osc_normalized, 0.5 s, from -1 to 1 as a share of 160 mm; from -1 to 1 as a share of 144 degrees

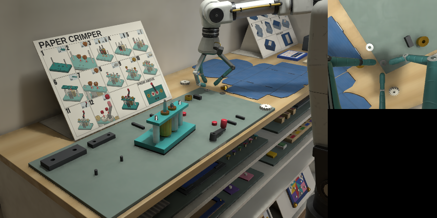R 594 -329 11, -1 1 -100, 85 53 0, 39, tips 0 -25 168, 22 13 168, -23 13 168. Base. Camera -152 692 485, 63 -66 -40, -72 -69 -1

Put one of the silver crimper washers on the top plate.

[0.000, 0.000, 0.000, 0.000, 0.000, 0.000, 0.65, 0.000, 0.013, -0.002, -0.008, -0.007, 0.000, 0.015, -0.007, -0.001, 0.000, 0.000, 0.000]
